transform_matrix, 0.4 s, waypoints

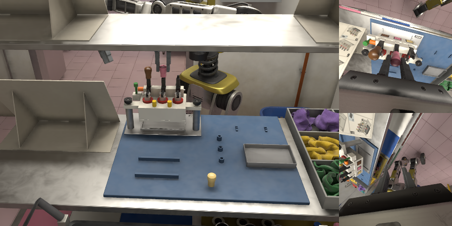R 364 -242 1055, -2 47 -88, -13 -88 -46, 36. L 373 96 1122, 13 9 -99, -62 79 -1, 26. Base. Camera 1169 859 1637, -62 -57 -54, -67 74 -2
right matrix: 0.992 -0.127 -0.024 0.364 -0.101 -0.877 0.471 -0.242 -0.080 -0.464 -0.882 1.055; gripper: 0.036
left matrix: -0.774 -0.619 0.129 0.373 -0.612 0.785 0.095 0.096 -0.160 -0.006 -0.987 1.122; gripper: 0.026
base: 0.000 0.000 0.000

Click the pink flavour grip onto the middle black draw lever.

left matrix: -0.774 -0.619 0.129 0.373 -0.612 0.785 0.095 0.096 -0.160 -0.005 -0.987 1.115; gripper: 0.000
